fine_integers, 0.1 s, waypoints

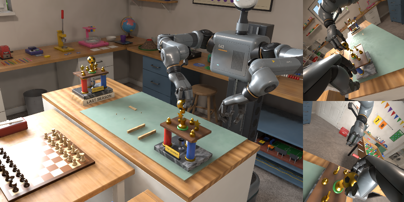R 626 92 286, 0 2 -100, 27 96 2, 45, tips 17 14 124, 26 76 125, 6 76 125, -14 43 56. L 581 313 271, 0 0 -100, -25 97 0, 22, tips 17 -28 123, 25 -66 125, 6 -66 124, -13 -40 67. Base. Camera 1521 832 799, -63 -66 -40, -73 68 2
62580,9193,28566,-4271,-31078,-319,4548,1735,1414,12360,2620,7609,12452,560,7616,12469,-1358,4305,5632,58067,31300,27119,-3993,31137,-4,2182,1681,-2786,12337,2528,-6641,12460,560,-6595,12408,-1311,-4030,6655,0,0,0

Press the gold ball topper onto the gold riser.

62683,10187,28566,-4227,-31118,-427,3081,2099,4825,11451,2521,5825,12076,560,5860,11864,-1337,4218,5625,58068,31186,27124,-4124,31128,-13,2209,1688,-2764,12340,2519,-6647,12458,560,-6538,12406,-1331,-4028,6666,-10,-2,5
